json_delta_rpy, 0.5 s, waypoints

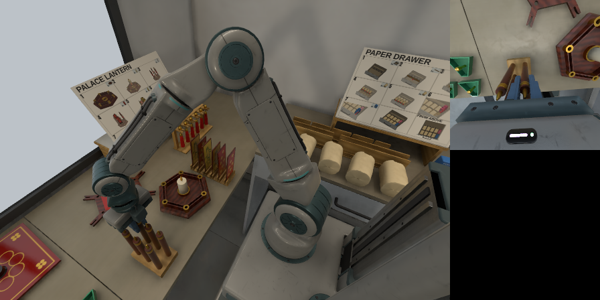R 452 209 940, -1 0 -100, -1 -100 0, 17. Base. Camera 101 339 1525, 34 -63 -70, -87 -49 1

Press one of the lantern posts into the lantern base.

{"arm": {"position": {"x": 1.4, "y": -4.5, "z": 36.7}, "grip": 0.00}, "base": {"forward": 0.1, "left": 0.0, "turn_left": 0.0}}
